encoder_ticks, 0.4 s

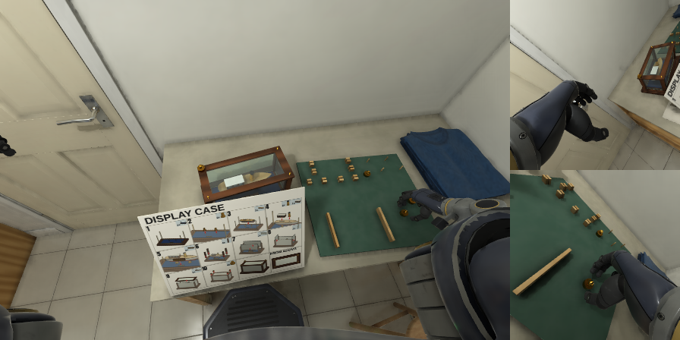R joints 95 40 -57 48 72 -63 -79, 334 -591 840, 0 0 -100, 98 17 0, 39, tips 15 20 124, 24 74 125, 6 74 125, -10 40 66, -21 39 60. L joints 94 67 -45 101 99 -94 -28, 377 411 1259, 18 -11 -98, -85 49 -21, 66, tips 15 -6 125, 21 -87 125, 4 -87 125, -12 -88 122, -27 -89 109. Torso joints 728. Base. Head -9 56. Camera 102 -11 1577, 55 -8 -83, -15 -99 0
3132,2498,1395,2591,2862,1333,1147,39,15,20,124,24,74,125,6,74,125,-10,40,66,-21,39,60,3121,2812,1535,3201,3175,977,1734,66,15,-6,125,21,-87,125,4,-87,125,-12,-88,122,-27,-89,109,728,0,0,2048,1951,2691

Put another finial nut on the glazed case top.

3115,2494,1405,2553,2872,1352,1116,40,15,19,124,24,74,125,6,74,125,-10,40,66,-21,39,60,3122,2812,1535,3202,3175,977,1733,66,15,-6,125,21,-87,125,4,-88,125,-12,-88,122,-27,-90,109,728,0,0,2048,1951,2691
